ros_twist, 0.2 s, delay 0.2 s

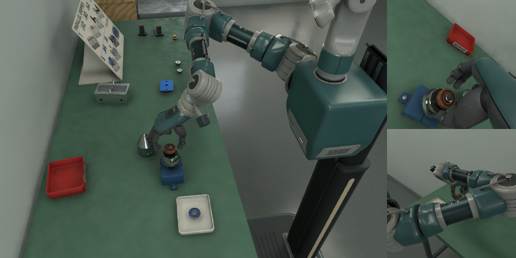R 466 -37 137, 0 0 -100, 100 0 0, 48, tips 15 17 124, 24 80 126, 6 80 125, -10 40 65, -21 39 59. Base. Camera 474 609 821, -9 -72 -69, -99 13 -1

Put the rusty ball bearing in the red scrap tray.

twist: {linear: {x: -0.001, y: 0.001, z: -0.002}, angular: {x: 0.00, y: 0.00, z: 0.00}}
gripper: {position: 0.054}
thumb: {thumb_x: 0.000, thumb_y: 0.000, thumb_z: 0.000}
index: {index_x: 0.000, index_y: 0.000, index_z: 0.000}
middle: {middle_x: 0.000, middle_y: 0.000, middle_z: 0.000}
ring: {ring_x: 0.000, ring_y: 0.000, ring_z: 0.000}
little: {little_x: 0.000, little_y: 0.000, little_z: 0.000}
cmd_vel: {linear: {x: 0.000, y: 0.000}, angular: {z: 0.00}}
